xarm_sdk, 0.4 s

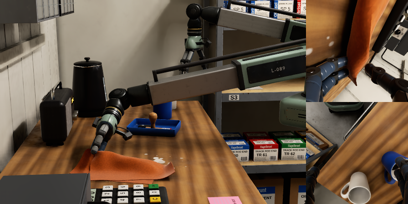R 618 126 1063, 0 0 -100, 0 100 0, 126, tips 0 -75 146, 12 74 147, -12 74 147. L 452 824 925, -37 80 -47, -56 21 80, 26, tips 0 22 146, 12 -21 147, -12 -21 147. Camera -524 1639 1365, 66 -72 -22, -74 -67 -1
right.set_servo_cartesian([618.2, 125.8, 1062.9, -179.9, 0.0, 180.0])
right.set_gripper_position(850)
right.move_thumb(0.0, -74.9, 145.6)
right.move_index(11.5, 73.6, 146.7)
right.move_middle(-11.5, 73.6, 146.7)
left.set_servo_cartesian([452.0, 824.3, 924.7, 120.4, 22.1, -142.8])
left.set_gripper_position(176)
left.move_thumb(0.0, 22.1, 145.5)
left.move_index(11.5, -21.1, 146.7)
left.move_middle(-11.5, -21.2, 146.6)

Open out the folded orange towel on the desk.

right.set_servo_cartesian([618.1, 125.5, 1062.9, -179.9, 0.0, 180.0])
left.set_servo_cartesian([465.9, 791.2, 938.2, 120.7, 22.1, -142.2])
left.set_gripper_position(564)
left.move_thumb(0.0, 51.4, 145.7)
left.move_index(11.5, -50.2, 146.9)
left.move_middle(-11.5, -50.4, 146.7)
